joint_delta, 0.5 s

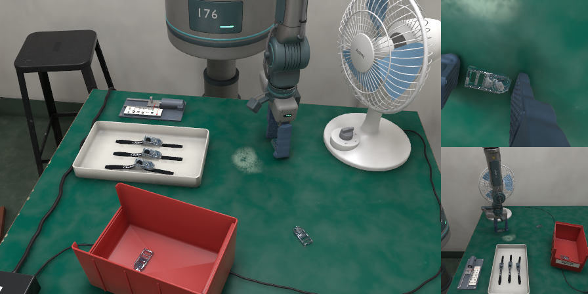R joints -24 66 110 6 9 -89, 415 179 764, -11 -3 -99, -95 -31 11, 58. Torso joints 330. Camera 1236 136 1451, -74 -8 -67, -11 99 0

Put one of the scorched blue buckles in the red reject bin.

R501501497496503504478
